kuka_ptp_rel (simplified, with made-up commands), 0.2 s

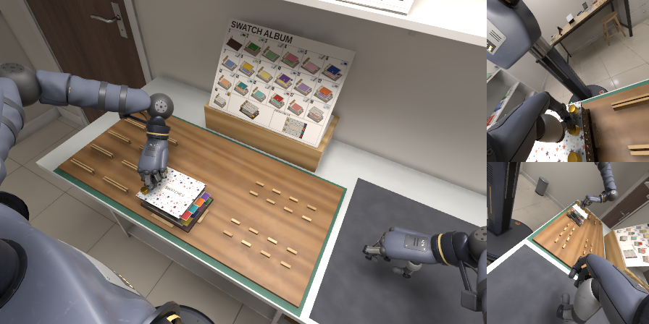R joints 70 74 -80 78 124 -81 -93, 464 -434 115, 0 0 -100, 0 100 0, 17, tips 17 24 107, 17 69 107, 6 43 74, -10 40 66, -21 39 60. L joints 88 45 -109 95 125 -87 -118, 399 207 87, -6 -3 -100, 94 34 -7, 0, tips 13 -54 118, 22 -47 123, 10 -56 127, -11 -43 56, -22 -41 51. Torso joints 693. Base. Camera 92 -241 748, 58 29 -76, 48 -87 3

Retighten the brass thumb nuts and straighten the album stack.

R: PTP_REL {A1 0.03, A2 0.02, A3 0.01, A4 0.13, A5 -0.05, A6 0.03, A7 0.12}
R: GRIP(17.4)
L: PTP_REL {A1 -0.26, A2 2.00, A3 0.44, A4 0.61, A5 0.31, A6 2.44, A7 3.60}
L: SET_thumb({thumb_x -2.0, thumb_y 21.5, thumb_z 9.4})
L: SET_index({index_x 2.9, index_y -14.6, index_z 4.9})
L: SET_middle({middle_x 1.7, middle_y -15.1, middle_z 6.2})
L: SET_ring({ring_x 0.1, ring_y 1.6, ring_z 2.6})
L: SET_little({little_x 0.0, little_y 0.6, little_z 2.2})
